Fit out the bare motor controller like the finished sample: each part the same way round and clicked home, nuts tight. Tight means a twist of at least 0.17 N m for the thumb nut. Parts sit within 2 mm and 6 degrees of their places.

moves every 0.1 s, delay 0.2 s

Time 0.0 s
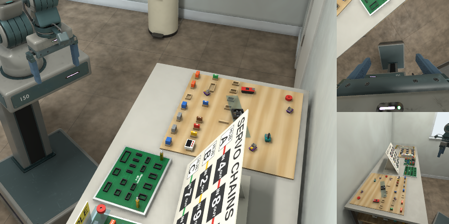C542 R424674486500600500427500431110e375591554

hold
B502500504
B506500516
B513500533
B519501550
R502500500 B524501562
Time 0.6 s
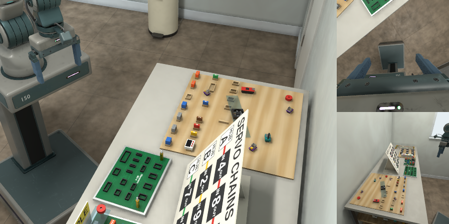C542 R427674486500600500429500430110e376591554

B528502570
R501500501 B530502574
B530502575
B528502570
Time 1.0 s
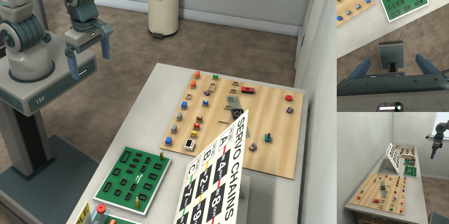C542 R446674492500600500440500420110e386591551

B525502563
B521501552
B515501537
R499500499 B509501521
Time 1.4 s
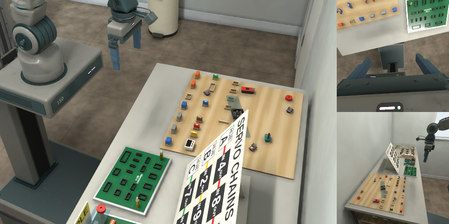C542 R473674506500600500460500408110e399591550

B506500508
R498499499 B513500503
B527500507
R502501499 B543501513
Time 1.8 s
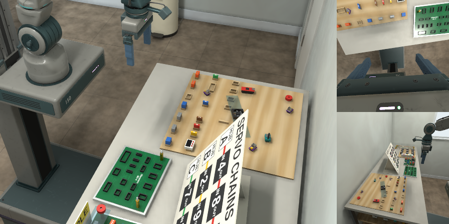C542 R479674510500600500465500406110e405591550

B554501516
B559501517
B559501516
B553501516
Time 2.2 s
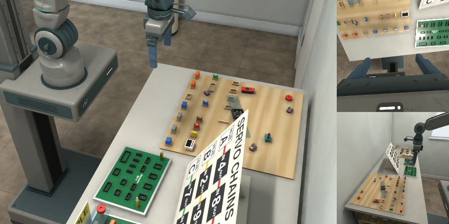C542 R498674507500600500469500405110e419591545

B543501513
B528501508
B513500503
hold
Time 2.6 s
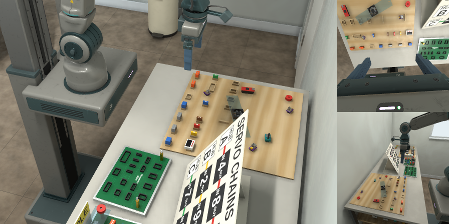C542 R520674506499600500473500404110e441591540

hold
hold
hold
hold
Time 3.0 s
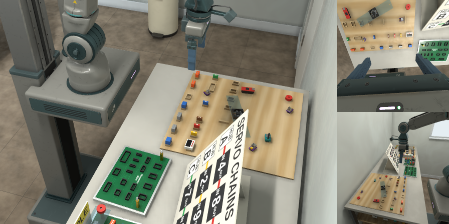C542 R521674505500600500473500404110e444591539

hold
R498500496500500500460 B500500500
R496500490500501500460
R490500475500502500460
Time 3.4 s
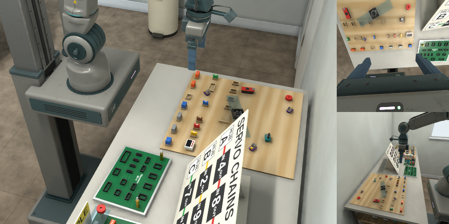C542 R521674505500600500473500404110e444591539

R484501460500502500460
R479505447500503500460
R476511440500503500487
R474521437499503500500
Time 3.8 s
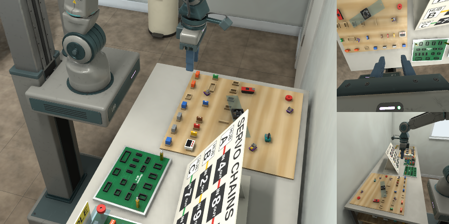C542 R517674496500600500471500404039e444591538

R474529437499503500500
R474534438500504500500
R475535437500504500500
R475536436499504500500
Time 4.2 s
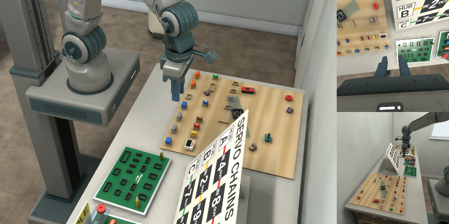C542 R506684467500600500466500406026e450593530

R475535438499503500500
R477532444499503500500
R481527453499503500500
R488518469
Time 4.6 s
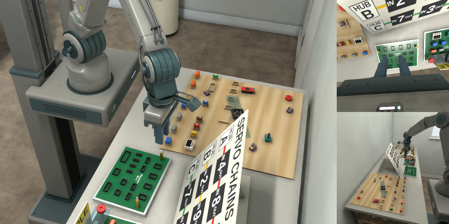C542 R495698442500600501461501408026e461599515

R494509484
R498503495
hold
hold
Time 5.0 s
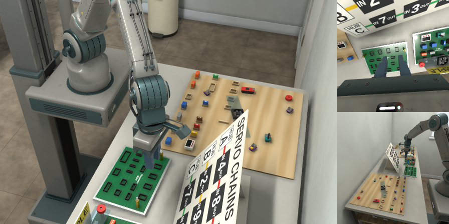C542 R491705430500600500459500409026e464605504

hold
R502499504500502500500
R503500510500506500500
R507500525500513500500
R512500540500520500500
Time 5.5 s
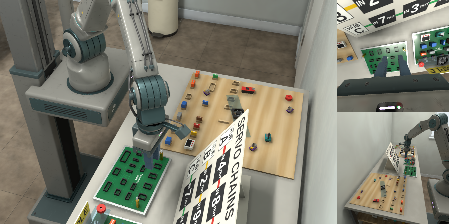C542 R491705430500600500459500409026e465605504

R517501554500526500500
R521506560500530500500
R526515560500532500500
R533523557500532500500
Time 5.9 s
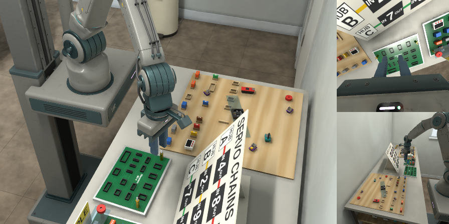C542 R495705443500600500440500420026e464601514

R543530550501532500500
R551534542501532500500
R557537533500533499500
R559536527500532499500
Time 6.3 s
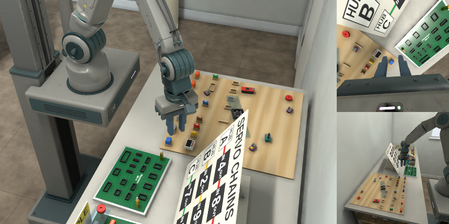C542 R506712467499600499411499454026e469600525

R555532523500529499500
R547527518500524500500
R531518511500516499500
R516509505500508499500
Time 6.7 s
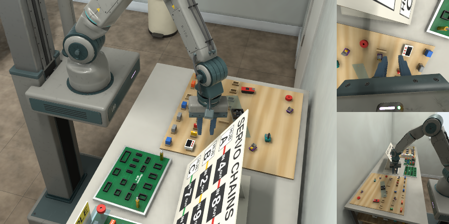C542 R532728481499600500400499503026e488610529

R505502501500503499500
R502500501
hold
hold
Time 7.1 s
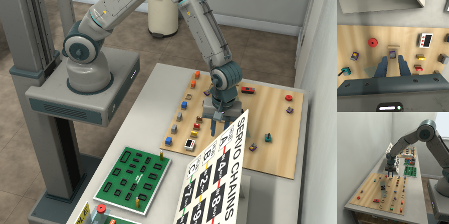C542 R540733485499600500402499518026e495616531

hold
hold
R499504499
R499508499500501500500
R499512499
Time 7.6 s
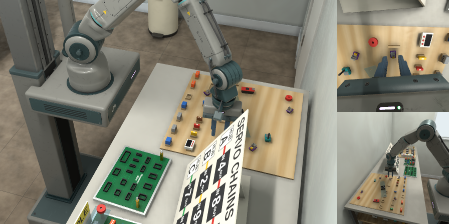C542 R541733485500600500402500518026e495616531

R500514499
R499513499
R500510499
R500505500
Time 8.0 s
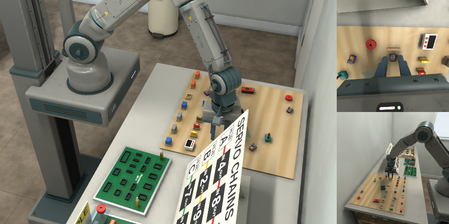C542 R540738485500600500402500519026e497618530

R500502500
hold
R500500500500500500474
hold
hold
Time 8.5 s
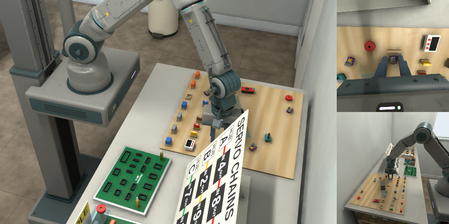C542 R540740484500600500402500519026e498619529

hold
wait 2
R499495500
R499488500
R496476500500497500500
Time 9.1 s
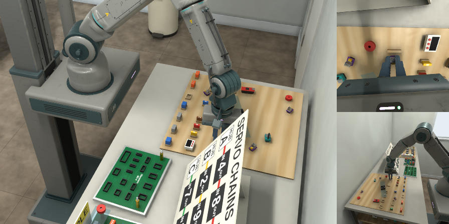C542 R540740484500600500402500519011e498619529

R490467499500493500500e481481507
R475465496500482500500e471475503
R460470494500471500500
R447482490500462501500
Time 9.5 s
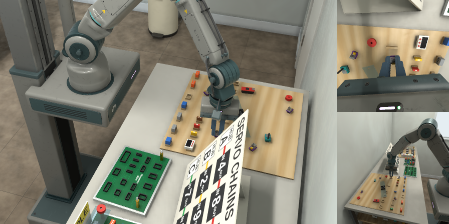C542 R538730484500600500401500512011e493614531

R441492485500457501500
R442499475501454501500
R446500466501454501500
R453501459500455501500
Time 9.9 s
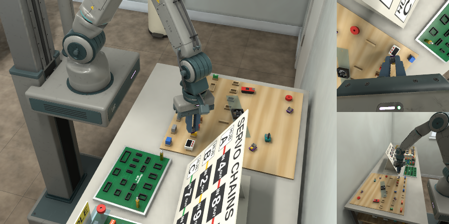C542 R516723479500600500410500457011e477603527

R460502457499457501500
R470509464500466501500
R480517474500476500500
R490522486500487500500
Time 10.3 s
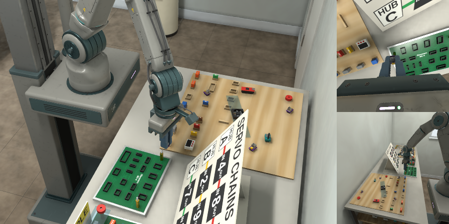C542 R497724463500600500452500412011e467601516

R496523495
R499517499
R500510500499500500500
hold
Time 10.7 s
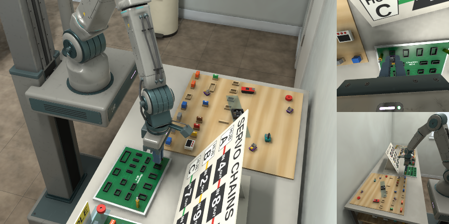C542 R494733457499600501466500406011e468605507

hold
hold
R501504501
R501508501
R501508502
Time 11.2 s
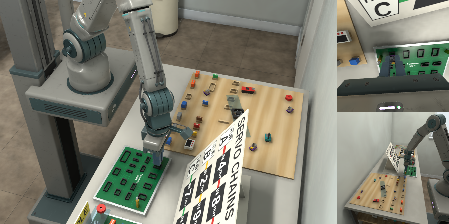C542 R494734457499600500466500406011e469606506

R500504501
R501502501
R502501500
R501502499
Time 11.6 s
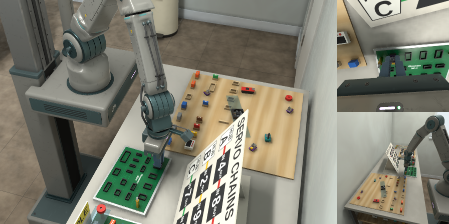C542 R494737458499600500466500406011e470607505

R500502498
R499502498
R498503499
R499504500
